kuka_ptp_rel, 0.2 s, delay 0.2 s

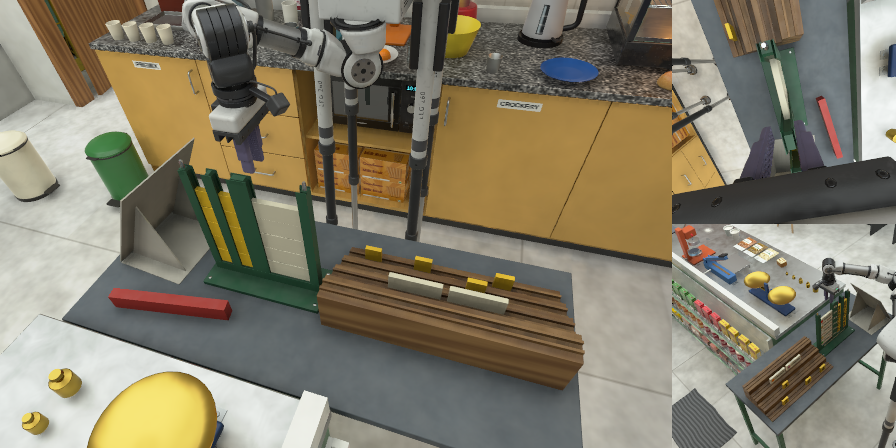R joints 61 114 -74 97 -64 102 -48, 708 -58 365, 0 -1 -100, 100 0 0, 26. Torso joints 685. Base. Camera 1222 302 803, -65 -27 -71, -32 95 -6

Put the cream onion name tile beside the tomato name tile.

PTP_REL {A1 -6.27, A2 -1.11, A3 0.53, A4 -0.19, A5 -0.99, A6 0.84, A7 6.14}
SET_torso({t1 1.3})
